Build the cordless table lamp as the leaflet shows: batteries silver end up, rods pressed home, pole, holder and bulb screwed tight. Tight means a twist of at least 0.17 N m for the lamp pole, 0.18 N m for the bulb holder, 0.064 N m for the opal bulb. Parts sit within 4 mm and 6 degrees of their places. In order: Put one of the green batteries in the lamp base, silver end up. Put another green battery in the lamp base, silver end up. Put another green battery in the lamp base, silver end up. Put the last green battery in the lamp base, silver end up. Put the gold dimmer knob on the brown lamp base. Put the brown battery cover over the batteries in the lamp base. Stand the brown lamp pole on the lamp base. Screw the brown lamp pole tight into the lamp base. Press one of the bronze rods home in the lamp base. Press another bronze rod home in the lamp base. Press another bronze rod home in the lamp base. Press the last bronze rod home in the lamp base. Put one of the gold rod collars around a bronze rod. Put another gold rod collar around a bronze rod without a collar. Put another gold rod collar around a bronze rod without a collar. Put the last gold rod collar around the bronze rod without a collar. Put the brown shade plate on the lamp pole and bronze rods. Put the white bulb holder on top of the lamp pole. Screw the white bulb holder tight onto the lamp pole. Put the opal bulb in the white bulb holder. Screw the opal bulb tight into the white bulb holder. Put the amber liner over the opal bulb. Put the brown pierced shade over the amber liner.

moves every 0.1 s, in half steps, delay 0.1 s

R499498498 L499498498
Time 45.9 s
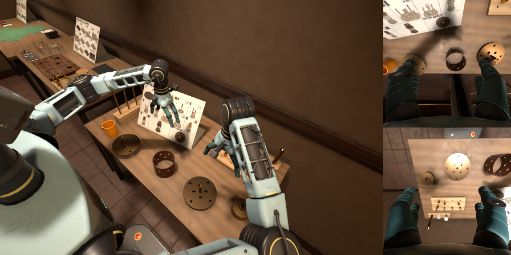C547 R531629335500600500424500565112t519434631i519566631m481566631r481434631e541605265 L472639399499600499575500433112t519566631i519434631m481434631r481566631e399602393

R500500500502500499500
R511502507508504494500
R530504520517508484500
R555502535530514473500e507488481
R583496548543516460500e509488465
R609480557557514446500e511480455
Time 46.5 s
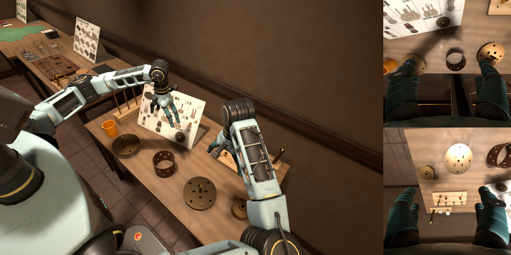C547 R538629340511599511427500569112t519434631i519566631m481566631r481434631e542604262 L472639399499600499575500434112t519566631i519434631m481434631r481566631e399602393

R631456562567508432500e511484441
R639426562575498418500e511480435
R630392556578486404500e508482420
R600366546577468394500e504482410
R555350535568450387500e500482405
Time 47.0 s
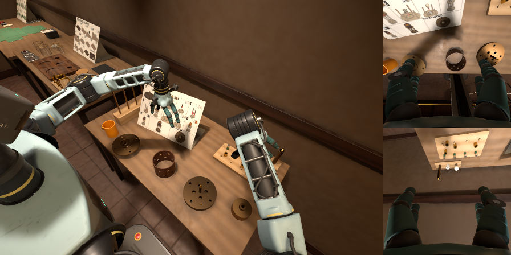C547 R564618352553570548430504571112t519434631i519566631m481566631r481434631e543601251 L472639399499600499575500434112t519566631i519434631m481434631r481566631e399602393

R510360525555436388500e494488410
R484392523539428394500e492494428
R474438522520426404500
R469488517500428411500
R464536505484430417500
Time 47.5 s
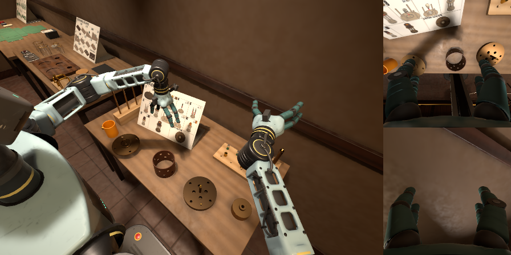C547 R569591360544497590421547540112t519434631i519566631m481566631r481434631e542598233 L472639398499600499575500434112t519566631i519434631m481434631r481566631e399602393

R462576488469432426500 L498500500
R466608471457436433500e493504478
R475628454448442443500e493504478
R485638445446452453500e494506482
R495632439445460463500e495506486
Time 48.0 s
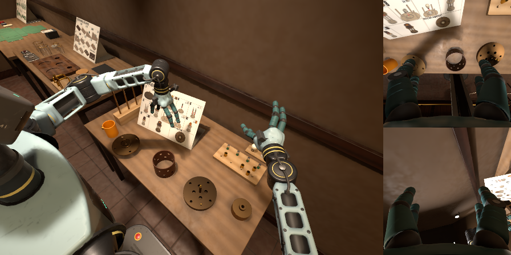C547 R562607357502508600445583495112t519434631i519566631m481566631r481434631e540600228 L472639399499600499575500434112t519566631i519434631m481434631r481566631e399602393

R501612440453470474500
R503586447461478482500
R501554463474486489500
R499526479485492494500
hold
